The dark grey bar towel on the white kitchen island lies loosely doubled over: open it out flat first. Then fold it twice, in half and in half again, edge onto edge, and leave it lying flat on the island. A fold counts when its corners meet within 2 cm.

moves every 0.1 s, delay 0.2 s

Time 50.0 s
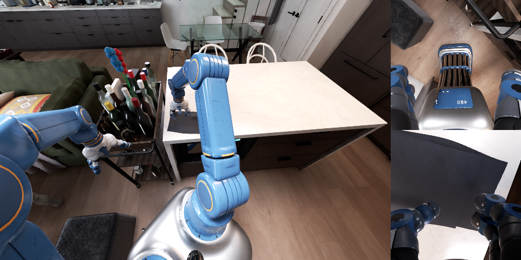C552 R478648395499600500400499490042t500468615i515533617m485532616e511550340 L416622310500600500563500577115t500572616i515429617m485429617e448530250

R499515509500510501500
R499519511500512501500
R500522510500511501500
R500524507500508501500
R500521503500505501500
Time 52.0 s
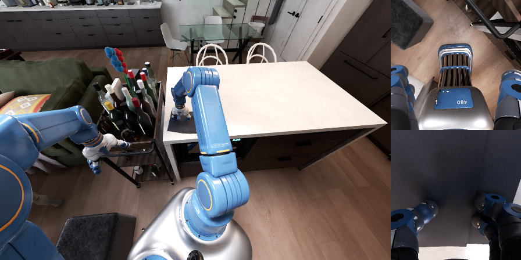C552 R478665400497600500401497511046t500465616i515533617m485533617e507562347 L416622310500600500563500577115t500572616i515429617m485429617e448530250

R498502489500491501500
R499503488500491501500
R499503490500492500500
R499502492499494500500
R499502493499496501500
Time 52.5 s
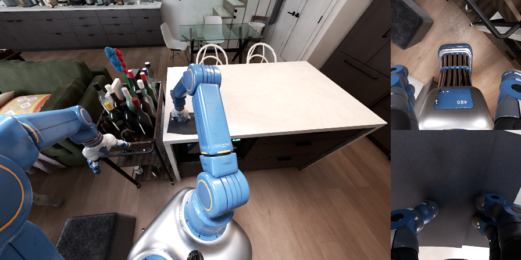C552 R477665396497600501400497497045t500465616i515533617m485533617e508559346 L416622310500600500563500577115t500572616i515429617m485429617e448530250

Rt500499501
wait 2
Rt500501500i500499500m500499500
R502503499t500505500i500495500m500496500
R504503499
R504503499t500505500m500496500
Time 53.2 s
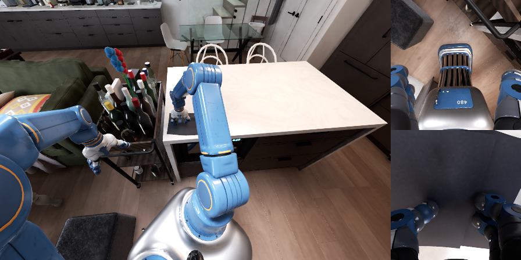C552 R477665394497600500400497492045t500465616i515533617m485533617e508558345 L416622310500600500563500577115t500572616i515429617m485429617e448530250

R504503499t500505500i500495500m500496500
R504502499t500504500i500495500m500496500
R504502499t500504500i500495500m500496500
R504502499t500504500i500495500m500496500
R504502499t500503501i500495500m500496500
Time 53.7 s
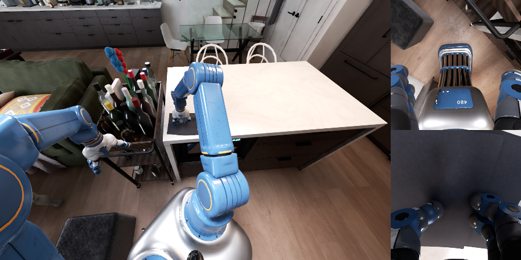C552 R479665394497600500400497492033t500473615i515527617m485528617e509558345 L416622310500600500563500577115t500572616i515429617m485429617e448530250

R504502500t500503501i500495500m500496500
R505503500t500503501i500495500m500496500
R505503500t500503501i500494500m500496500
R505503500t500503501i500494500m500495500
R505503500t500503501i500494499m500495500
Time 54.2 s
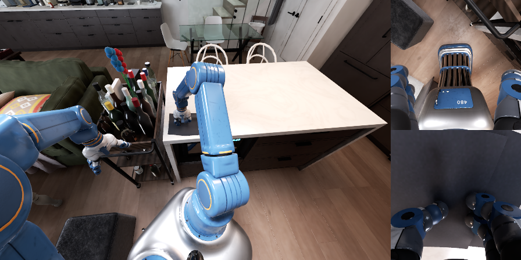C552 R481665394497600500400497493021t500479615i515522618m485523617e511558346 L416622310500600500563500577115t500572616i515429617m485429617e448530250

R505503499t500504501i500493499m500495500
R506504499t500504500i500492501m500495500
R506504500t500504501i501492503m500495500
R506504500t500504501i501495502m500494501
R506504500t500505500i501501498m500493502
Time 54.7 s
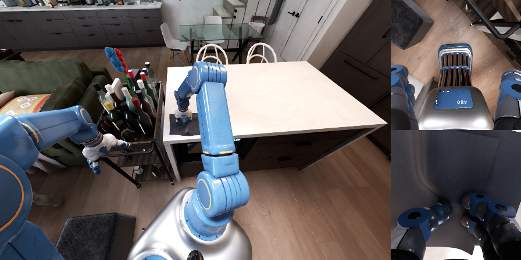C552 R483665395496600500400496493010t500485615i515516618m485518618e512557345 L416622310500600500563500577115t500572616i515429617m485429617e448530250

R506505499t500506500m500493502
R504504499t500506500m500492500
Rt500506500
Rt500505499i500498501m500497499
Rt500505496i500493501m500494497
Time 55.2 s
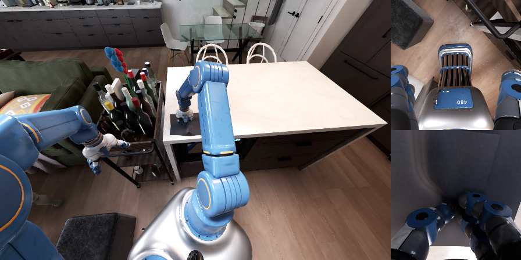C552 R484664395496600500400496493000t500490617i515513618m485512621e513557345 L416622310500600500563500577115t500572616i515429617m485429617e448530250

Rt500507494i500489499m500490495
Rt500508493i500488497m500489494
Rt500507495
hold
R502498500500500499500t500507496i499494497
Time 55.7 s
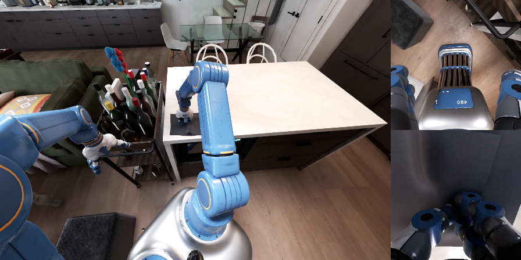C552 R484665395496600500400496493000t500496614i516507618m484505618e513557345 L416622310500600500563500577115t500572616i515429617m485429617e448530250

R503490500500501498500
R503480500500501498500i499494497
R504472500500501498500
R508470500500501498500t500507496
R512471500500501498500m502496498
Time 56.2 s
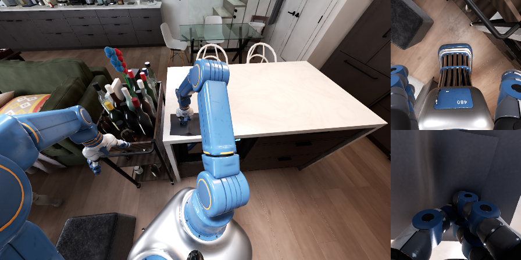C552 R485660394498600500400498494000t500496614i516506619m483503617e513554344 L416622310500600500563500577115t500572616i515429617m485429617e448530250

R511479500t500507495
Rt500496501i499501501m502503502
R501498500t500495502i499502501m502504502
hold
Rt500497501i499500500m502502501
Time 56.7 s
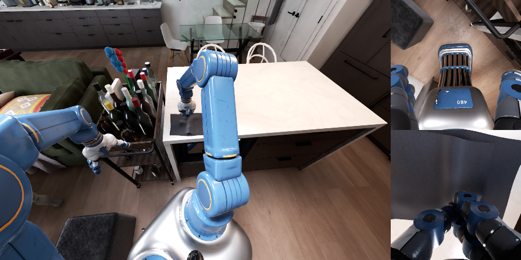C552 R489648395501600500400501495000t500497614i516506619m482503617e516547339 L416622310500600500563500577115t500572616i515429617m485429617e448530250

Ri499500500
Rt500499500
Rt500501499i499499499m502500500
Rt500503498i499497499m502498499
Rt500504497i499496498m501497498
Rt500501499i499499499m501499499
Rt500499500i499500500m501501500
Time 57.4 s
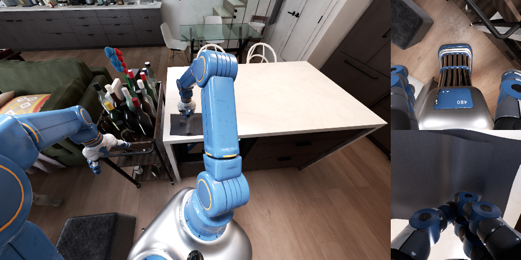C552 R489648395501600500400501495000t500494615i516506619m484504618e516547339 L416622310500600500563500577115t500572616i515429617m485429617e448530250

Rt500501500
Rt500501500i499500500
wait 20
R498502500
R495505501t500494501i499505502m501507503
R494506501t500480503i499519503m501521504
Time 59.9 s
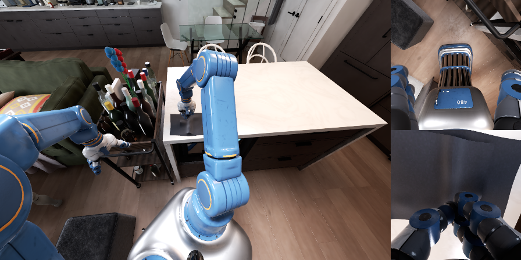C552 R489648395501600500400501495000t500493615i516506619m483504618e516547339 L416622310500600500563500577115t500572616i515429617m485429617e448530250

R495505501t500470502i499529500m501532501
R495505500t500472500i500529497m501531498
R495505500t500482499i500522497
R495506501t500488498
R494506501i500508499m500508499
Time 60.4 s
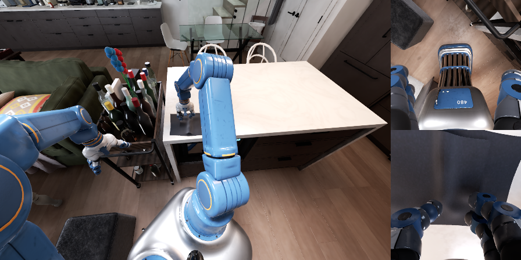C552 R486652395501600500400501495038t500468618i515529619m484528619e514550341 L416622310500600500563500577115t500572616i515429617m485429617e448530250

R494505501t500496499
R495505501
R495505501
R495505500
R497503500
